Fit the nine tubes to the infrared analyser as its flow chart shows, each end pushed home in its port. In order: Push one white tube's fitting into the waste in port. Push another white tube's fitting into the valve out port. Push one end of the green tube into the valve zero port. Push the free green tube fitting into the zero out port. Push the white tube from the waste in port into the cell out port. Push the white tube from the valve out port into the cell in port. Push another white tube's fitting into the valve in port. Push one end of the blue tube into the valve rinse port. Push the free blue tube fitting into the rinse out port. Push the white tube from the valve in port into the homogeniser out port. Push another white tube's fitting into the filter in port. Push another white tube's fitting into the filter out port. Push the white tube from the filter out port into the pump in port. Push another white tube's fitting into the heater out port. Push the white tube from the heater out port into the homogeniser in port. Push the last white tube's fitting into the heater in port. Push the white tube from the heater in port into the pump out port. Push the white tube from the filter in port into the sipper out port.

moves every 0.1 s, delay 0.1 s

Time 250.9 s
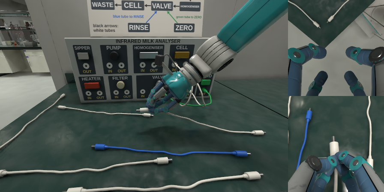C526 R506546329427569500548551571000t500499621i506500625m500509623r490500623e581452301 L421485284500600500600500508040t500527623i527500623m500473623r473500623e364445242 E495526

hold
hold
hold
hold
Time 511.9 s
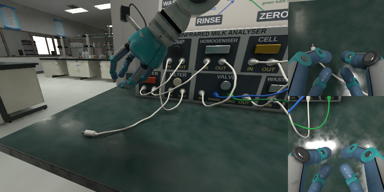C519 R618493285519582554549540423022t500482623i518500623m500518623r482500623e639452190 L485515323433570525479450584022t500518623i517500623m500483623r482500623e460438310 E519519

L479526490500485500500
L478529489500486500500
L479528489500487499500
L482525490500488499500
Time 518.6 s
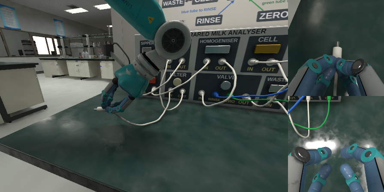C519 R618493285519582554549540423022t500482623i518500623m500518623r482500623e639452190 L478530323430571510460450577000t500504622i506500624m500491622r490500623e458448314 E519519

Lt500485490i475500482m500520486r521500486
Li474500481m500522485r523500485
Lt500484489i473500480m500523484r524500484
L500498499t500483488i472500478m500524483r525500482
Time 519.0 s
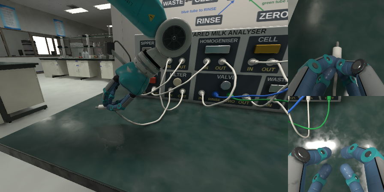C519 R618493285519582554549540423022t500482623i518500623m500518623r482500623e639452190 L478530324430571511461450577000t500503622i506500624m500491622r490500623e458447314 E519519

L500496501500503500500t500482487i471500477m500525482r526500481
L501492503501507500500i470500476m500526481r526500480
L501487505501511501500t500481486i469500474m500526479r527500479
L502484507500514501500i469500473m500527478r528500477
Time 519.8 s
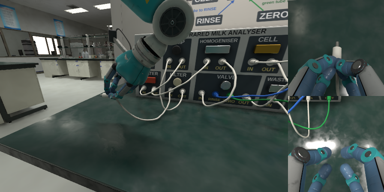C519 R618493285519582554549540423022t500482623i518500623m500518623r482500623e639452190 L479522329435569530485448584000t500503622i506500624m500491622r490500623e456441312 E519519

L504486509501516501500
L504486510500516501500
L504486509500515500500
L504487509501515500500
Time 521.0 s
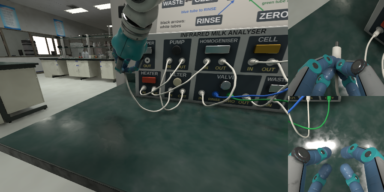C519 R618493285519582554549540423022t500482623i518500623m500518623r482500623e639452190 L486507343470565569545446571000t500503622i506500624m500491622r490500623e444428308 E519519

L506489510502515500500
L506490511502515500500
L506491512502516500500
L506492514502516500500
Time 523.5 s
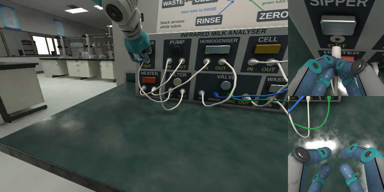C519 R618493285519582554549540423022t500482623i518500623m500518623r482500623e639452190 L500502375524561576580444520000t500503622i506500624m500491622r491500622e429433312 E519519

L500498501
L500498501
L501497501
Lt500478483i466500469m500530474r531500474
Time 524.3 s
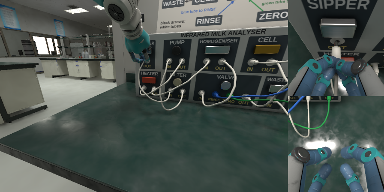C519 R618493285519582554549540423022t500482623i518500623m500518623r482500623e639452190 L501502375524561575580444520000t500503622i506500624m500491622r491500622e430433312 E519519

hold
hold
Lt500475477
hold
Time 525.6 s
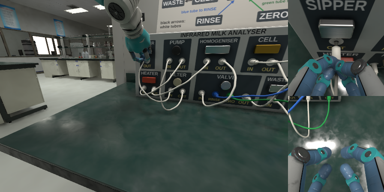C519 R618493285519582554549540423022t500482623i518500623m500518623r482500623e639452190 L501502375524561575580444520000t500501621i506500624m500491622r491500622e430433312 E519519

L501498502t500478482i463500464m500533470r533500470
L501498503t500475479i461500459m500535466r536500465
Lt500474477i460500456m500536463r537500463
L500499500
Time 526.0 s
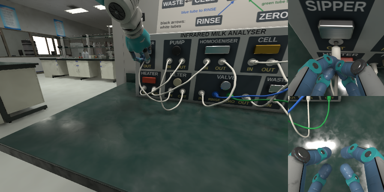C519 R618493285519582554549540423022t500482623i518500623m500518623r482500623e639452190 L501502375524561575580444520000t500501621i506500624m500491622r491500622e430433312 E519519

Lt500475477
hold
hold
hold
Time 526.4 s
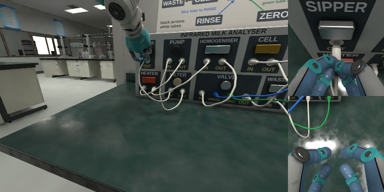C519 R618493285519582554549540423022t500482623i518500623m500518623r482500623e639452190 L501502375524561575580444520000t500501621i506500624m500492622r491500622e430433312 E519519

hold
L499498500t500479483i464500466m500531472r532500472
L499498501t500482486i468500471m500527477r528500477
L500498502
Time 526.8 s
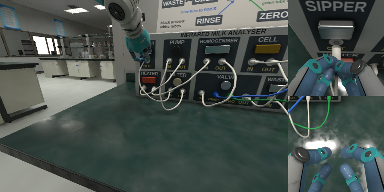C519 R618493285519582554549540423022t500482623i518500623m500518623r482500623e639452190 L501502375524561575580444520000t500501621i506500624m500492622r492500622e430433312 E519519

L501498502
L501498502
L501498502
hold
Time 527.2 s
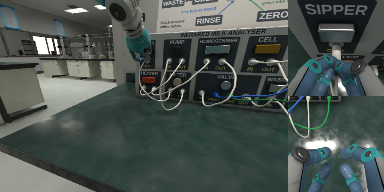C519 R618493285519582554549540423022t500482623i518500623m500518623r482500623e639452190 L502502377524561575580444520000t500501621i506500624m500492622r492500622e430433312 E519519

L500498501
L500498502
L500498502
L501498502t500479483i464500467m500531473r531500473
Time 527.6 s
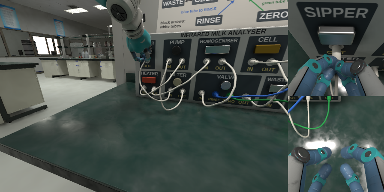C519 R618493285519582554549540423022t500482623i518500623m500518623r482500623e639452190 L502502377524561575580444520000t500501621i506500624m500492622r492500622e431434312 E519519

L501497503t500477480i462500461m500533468r534500468
Lt500475477i460500456m500536463r536500463
hold
R500499500
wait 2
L501496502t500478480i462500461m500534467r534500467
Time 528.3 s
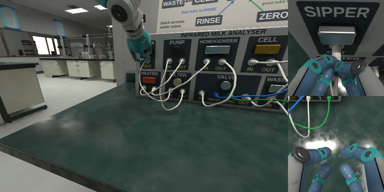C519 R618493285519582554549540423022t500482623i518500623m500518623r482500623e639452190 L502502378524562575580444521000t500500620i506500624m500492622r492500622e431434312 E519519

L501496501t500491491i476500479m500521483r522500483
L500496499t500509500i500500495m500501497r501500497
L499495497t500517503i511500500m500491501r491500501
L498492491m500490502r490500502
L495488484i508500501m500490502
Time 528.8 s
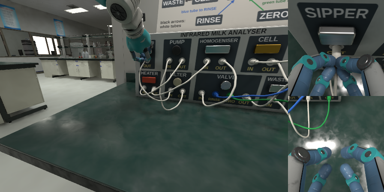C519 R618493285519582554549540423022t500482623i518500623m500518623r482500623e639452190 L502501377524561575580444520010t500512621i511500622m500488621r488500621e430434312 E519519

L492483478m500496501r496500501
L489479474499501501500r499500500e484481486
L486478471
L483479471498501501500
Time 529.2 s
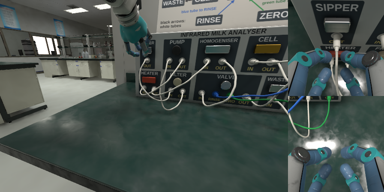C519 R618493285519582554549540423022t500482623i518500623m500518623r482500623e639452190 L498494367524562575581444520023t500518623i517500623m500482623r482500623e425428308 E519519

L482481472
L480485473498501501500e476487483
L478487474496501501500
L477487476496500501500
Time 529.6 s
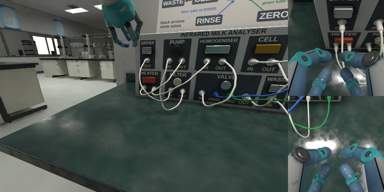C519 R618493285519582554549540423022t500482623i518500623m500518623r482500623e639452190 L489487355525564573582446520023t500518623i517500623m500482623r482500623e414422301 E519519

L474489478496500502500
L473490478496500502500
L471491478496500502500
L469491479496500502500e464511483
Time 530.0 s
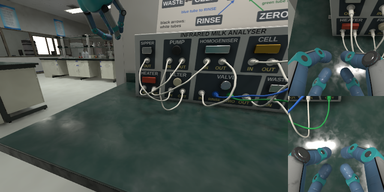C519 R618493285519582554549540423022t500482623i518500623m500518623r482500623e639452190 L476483344523570568583449523023t500518623i517500623m500482623r482500623e397421292 E519519

L467492480496500501500
L466493481495500501500
L469495483496500501500
L472496485497499502500e472522486
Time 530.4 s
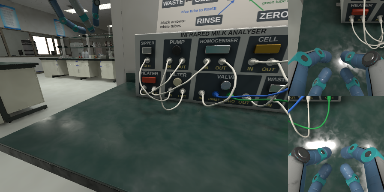C519 R618493285519582554549540423022t500482623i518500623m500518623r482500623e639452190 L464481336523574564584452526023t500518623i517500623m500482623r482500623e384427285 E519519

L478497489497499502500
L485498493
L493498496
L498498499500500500500
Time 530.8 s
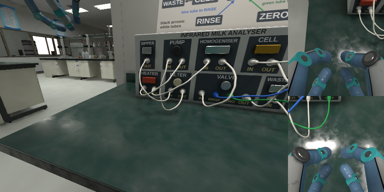C519 R618493285519582554549540423022t500482623i518500623m500518623r482500623e639452190 L455481332521576562584454528023t500518623i517500623m500482623r482500623e375435280 E519519

hold
hold
E497498
E481486
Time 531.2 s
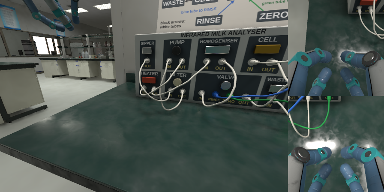C519 R618493285519582554549540423022t500482623i518500623m500518623r482500623e639452190 L455481332521576562584454528023t500518623i517500623m500482623r482500623e374435279 E519519

E452464
E423442
E408431
E414436
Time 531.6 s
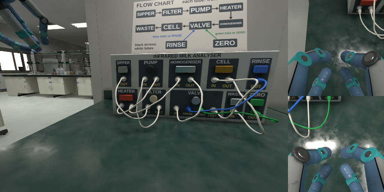C510 R603497308507582557564540435022t500482623i518500623m500518623r482500623e644456221 L433485320507576565576454546023t500518623i517500623m500482623r482500623e366439251 E506510

E440455
hold
hold
hold
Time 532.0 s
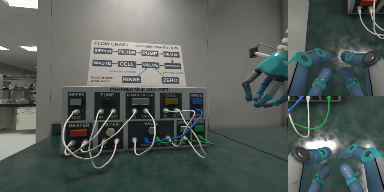C499 R579501332492582557579540453022t500482623i518500623m500518623r482500623e641460257 L412489301491576564562454563023t500518623i517500623m500482623r482500623e364444217 E492499

hold
hold
hold
hold
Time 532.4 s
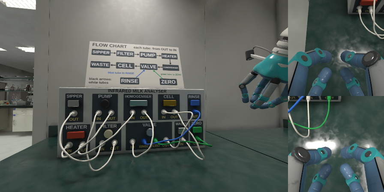C499 R579501333492582557579540454022t500482623i518500623m500518623r482500623e640460259 L412489300490576564562454564023t500518623i517500623m500482623r482500623e364444216 E491498

hold
hold
hold
hold
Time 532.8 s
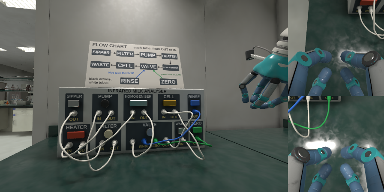C499 R579501333492582557579540454022t500482623i518500623m500518623r482500623e640460259 L412489300490576564562454564023t500518623i517500623m500482623r482500623e364444216 E491498

done
